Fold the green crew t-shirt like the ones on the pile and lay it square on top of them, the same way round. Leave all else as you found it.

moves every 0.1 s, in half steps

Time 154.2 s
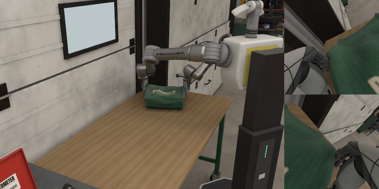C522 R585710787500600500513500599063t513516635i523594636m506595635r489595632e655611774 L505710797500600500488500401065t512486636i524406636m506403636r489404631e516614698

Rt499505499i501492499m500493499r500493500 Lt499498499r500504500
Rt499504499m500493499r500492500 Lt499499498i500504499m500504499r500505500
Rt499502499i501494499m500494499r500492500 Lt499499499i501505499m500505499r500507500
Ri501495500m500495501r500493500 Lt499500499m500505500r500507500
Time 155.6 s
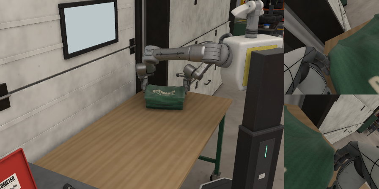C522 R585709786500600500512500599048t513519634i524583636m506582636r489577632e656610775 L505709797500600500487500401054t513485634i525415635m506415635r489420631e516614697

R503488497t500501500r500499500 L503486497i500499500m500499500r500497500
R500488500 L508486496t499503500i500495500m500495500r500490500
R496490500i500499500m500499500 L510488495t499507500i500492500m500492500r500488500
R494494500 L514492497t498510500i500490500m500490500r500487500
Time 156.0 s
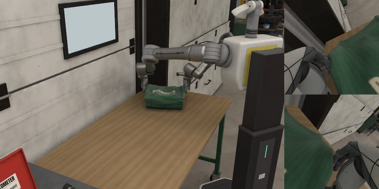C522 R585707786500600500512500599047t513519634i525582636m506581636r489577632e656609775 L505708797500600500487500401060t512487634i525411635m506411635r489412631e515613697

R492496499r500499500 L516494497t498511500i500489500m500489500r500488500
R492498499t500501500i500499500 L518496496t498509500i500491500m500490500r500489500
R491498501m500499500 L518496496i500494500m500494500
R491498501 L517498496r500497500
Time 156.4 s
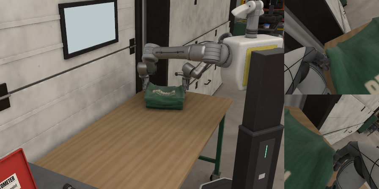C522 R582707786500600500512500599045t514520634i524581636m506581636r489576632e654610774 L508707797500600500487500401084t510499634i525400636m506399635r489398631e515611697

R489498500 L517498496i500498500
R490500498500498500500t500501500i500499500r500499500 L517500496i500498500
R492500499 L515498495
R496500500 L512498496
